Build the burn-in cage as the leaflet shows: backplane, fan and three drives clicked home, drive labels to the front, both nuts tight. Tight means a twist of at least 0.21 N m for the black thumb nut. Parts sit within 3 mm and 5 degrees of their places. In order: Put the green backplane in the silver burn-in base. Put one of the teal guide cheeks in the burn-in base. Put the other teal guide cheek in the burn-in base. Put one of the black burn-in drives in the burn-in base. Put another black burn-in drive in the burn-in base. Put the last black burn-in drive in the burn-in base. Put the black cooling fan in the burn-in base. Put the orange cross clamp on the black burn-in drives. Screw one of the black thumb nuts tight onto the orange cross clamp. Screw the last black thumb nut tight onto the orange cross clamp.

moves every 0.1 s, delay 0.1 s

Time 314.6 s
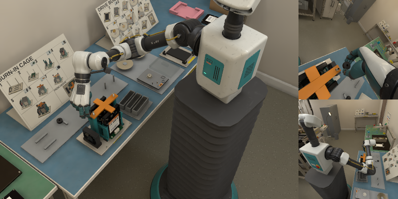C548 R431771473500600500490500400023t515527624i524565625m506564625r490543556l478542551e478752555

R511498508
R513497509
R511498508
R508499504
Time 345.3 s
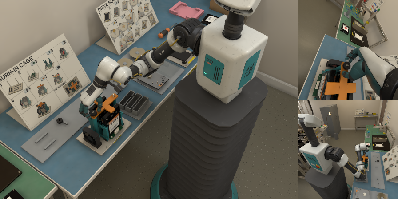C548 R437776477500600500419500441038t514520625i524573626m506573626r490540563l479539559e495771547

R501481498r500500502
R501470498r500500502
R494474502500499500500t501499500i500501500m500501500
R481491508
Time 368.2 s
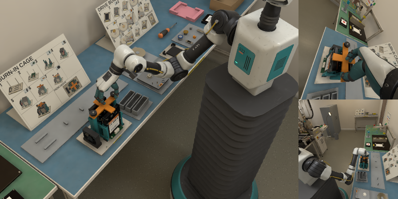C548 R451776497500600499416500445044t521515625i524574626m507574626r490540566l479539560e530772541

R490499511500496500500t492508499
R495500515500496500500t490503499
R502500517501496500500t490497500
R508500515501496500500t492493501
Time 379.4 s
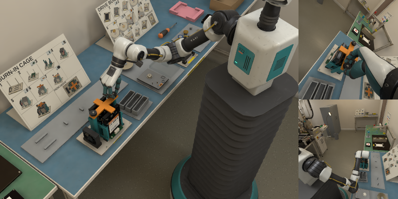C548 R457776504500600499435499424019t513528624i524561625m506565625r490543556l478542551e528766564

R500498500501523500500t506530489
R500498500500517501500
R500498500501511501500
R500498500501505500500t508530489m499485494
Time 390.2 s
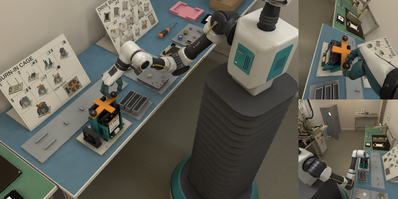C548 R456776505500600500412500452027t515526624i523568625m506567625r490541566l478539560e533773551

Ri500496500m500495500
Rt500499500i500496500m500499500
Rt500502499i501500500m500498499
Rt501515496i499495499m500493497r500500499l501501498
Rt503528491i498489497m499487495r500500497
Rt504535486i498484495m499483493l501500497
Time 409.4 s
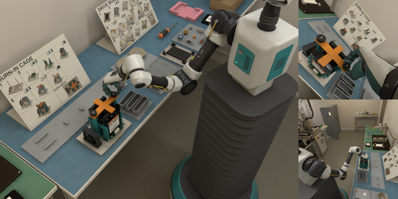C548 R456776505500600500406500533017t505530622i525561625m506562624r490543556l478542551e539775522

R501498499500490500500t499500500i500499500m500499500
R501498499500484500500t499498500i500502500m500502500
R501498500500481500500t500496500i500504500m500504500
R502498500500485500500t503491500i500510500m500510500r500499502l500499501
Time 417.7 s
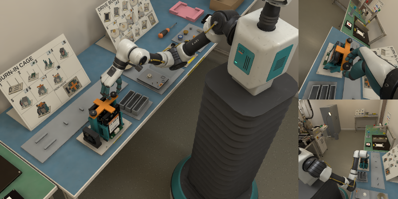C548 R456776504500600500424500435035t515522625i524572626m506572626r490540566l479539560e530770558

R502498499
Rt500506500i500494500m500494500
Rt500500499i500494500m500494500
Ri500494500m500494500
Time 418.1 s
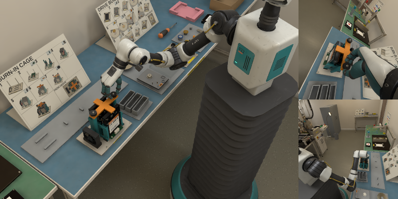C548 R456776504500600500424500435025t515526625i524565626m507565626r490540566l479539560e531770558

Ri500494499m500499499
Rt500502500i500498500m500497499
Rt501515497i499494498m499493497r500500498l500500498
R502498500t503525493i498490496m499488495r500500497
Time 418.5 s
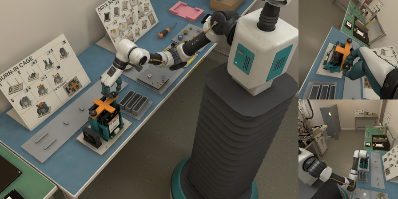C548 R456776504500600500424500435022t515525624i524562626m506563626r490540566l479539560e531770557

Rt503525492i498489496m499488495l500500497
Rt502524492i498488496m500486494r500500497
Rr500500497l501500497
Rr500500497
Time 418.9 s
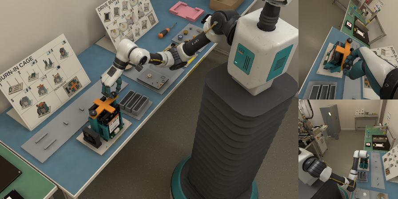C548 R456776504500600500424500435020t515527624i524561625m507563626r490540563l479539557e531770558

Rr500500497l501501498
Rr500500497l500500498
hold
Rr500501497l500500498
hold
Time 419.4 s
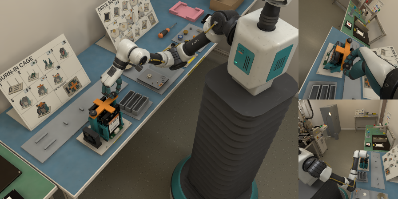C548 R456776504500600500424500435020t515527624i524561625m507563626r490540559l479540553e531770558

hold
Rr499501499l500501499
R502497499
hold
Rr500502499l500501499
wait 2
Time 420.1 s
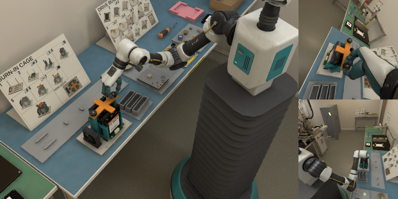C548 R456776504500600500424500435020t515527624i524561625m507563626r490542556l478541551e531770558

R501497499500504500500
R501497499500510500500
R501497499500517500500
R501497499500522500500t503526491
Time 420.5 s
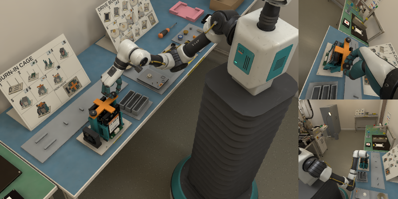C548 R456776504500600500418500443020t513527624i524560625m507564626r490543556l478542551e531771555

R501497500500525501500t506529490i498488495m498484493
R501498500501526501500t508532488i497487495m498482492
R500497501501526500500t511533487i497487495m498480491
R500497501501526500500t514533487
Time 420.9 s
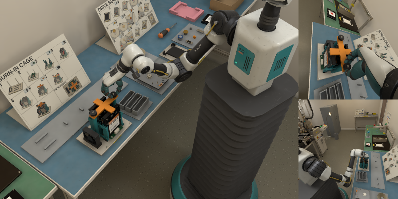C548 R456776503500600499404500473019t507528623i524558625m507565626r490543556l478542551e535775543

R500497502501526500500t516533487m497479490
R501497502501524500500t519534487
R501497502501518500500t521533487m498478490
R501497503501512500500t523533487m500479490
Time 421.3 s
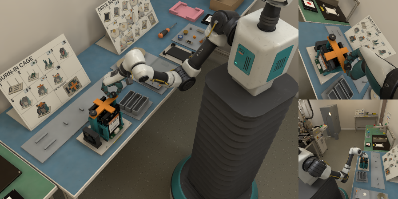C548 R456776503500600499400500508016t502529622i524556624m506565626r490543556l478542551e538776528

R501497503501507500500t524533487
Rt525533486m497477489
Rt526534486m499478489
hold
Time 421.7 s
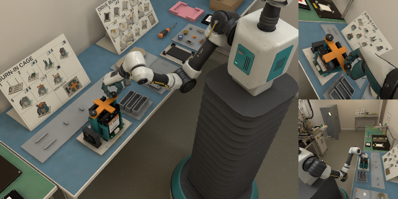C548 R456776503500600499401500512016t504529623i525557624m502564626r490543556l478542551e539776527

Rt526534486i496488495m503479490
R500497503500498500500t514518496i498494498m501489496
R500497503500490500500t499500500i500499500m499499500
R501497503500484500500t499498500i500501500m498502500
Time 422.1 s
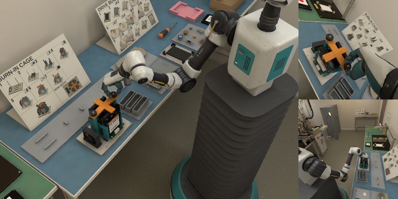C548 R456776503500600499400500506018t504528623i525558625m504565626r490543556l478542551e538776529

R501498503501482500500t499497500i500504500m499504500
R501498503501485500500t503492500i499513500m499510499r500499502l500499501
R502498501500491500500t508491500i499515499m501508499r500497503l501497503
R502498499t509495501i498513499m502504499r500498506l500499504
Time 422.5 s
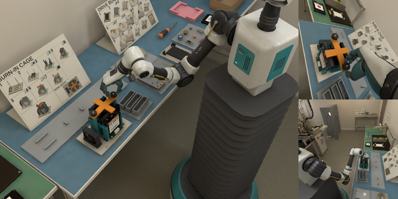C548 R456776505500600500401500487036t507521623i525569625m503573626r490542557l478540552e536776537

Rt507499501i499505500r500499504l501499503
Ri499500501m502500500l501500506
Rt502501500m501500500r500500502
Rr500500502
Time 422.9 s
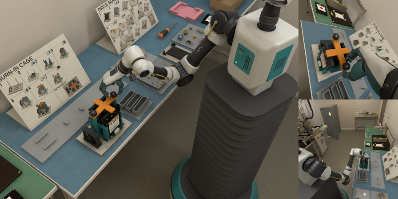C548 R456776504500600499401500486040t514519624i524574625m506574625r490541561l479539557e536776536

R501499500t501501500r500500502
R501500500r500500502
R501499500r500500502
Rr500500502
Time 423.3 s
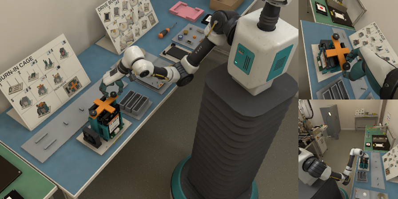C548 R456776504500600499401500486038t515520624i524574625m506574625r490541565l479539559e537776537

hold
hold
R501492499t500488500i500512500m500512500
R501485500t500484500i500516500m500516500
R501475500
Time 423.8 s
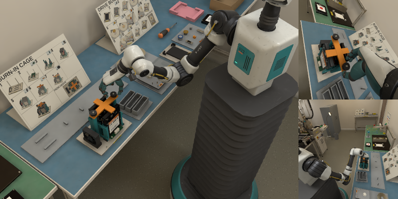C548 R456774504500600499401500486057t515512624i524583626m506583626r490541566l479539559e535775536

R502469500
R501464499
R501464499
R501471499
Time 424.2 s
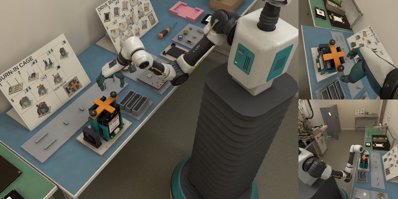C548 R456762504500600499401500486070t515505624i524589626m506589625r490541566l479540559e530772534

R502481500
R502491500
hold
hold
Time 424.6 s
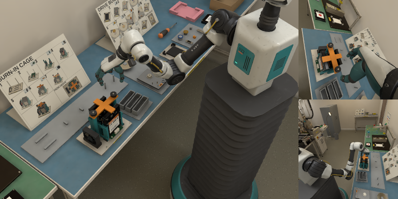C548 R456756505500600499401500486070t515505624i524589626m506589625r490541566l479540559e526768531

hold
hold
hold
hold
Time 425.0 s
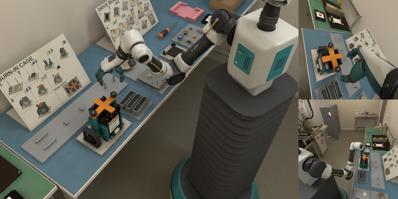C548 R456756505500600499401500486070t515505624i524589626m506589625r490541566l479539559e526768531

hold
hold
hold
hold
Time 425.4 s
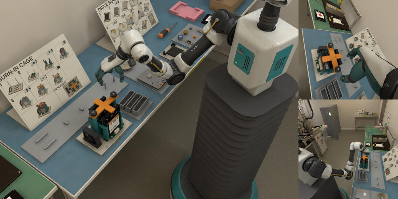C548 R456756504500600499401500486070t515505624i524589626m506589625r490541566l479539559e526768531

done
